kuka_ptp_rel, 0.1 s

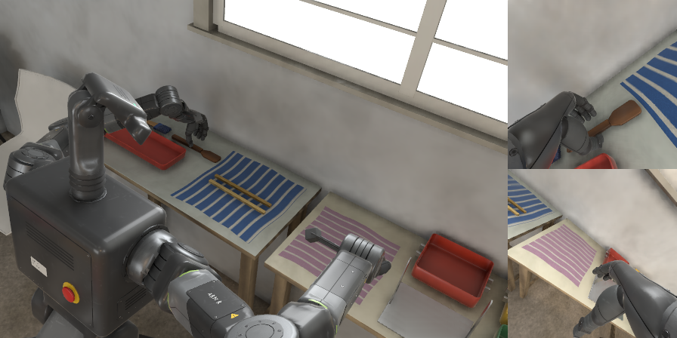R joints 51 129 -48 123 112 -38 3, 340 -480 940, 0 0 -100, 100 0 0, 96, tips 15 -12 123, 21 106 124, 4 106 125, -13 107 122, -28 104 102. L joints 72 40 -54 92 45 -79 40, 629 227 826, 0 0 -100, -100 1 0, 37, tips 15 -21 124, 21 -73 126, 4 -72 125, -12 -73 122, -28 -74 109. Torso joints 179. Base. Camera -319 -608 1757, 65 41 -64, 58 -81 7

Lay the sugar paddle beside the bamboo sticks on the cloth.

L: GRIP(33.9)
L: SET_thumb({thumb_x 0.0, thumb_y 7.4, thumb_z 1.8})
L: SET_index({index_x 0.0, index_y -1.4, index_z 1.0})
L: SET_middle({middle_x 0.2, middle_y -0.7, middle_z 1.0})
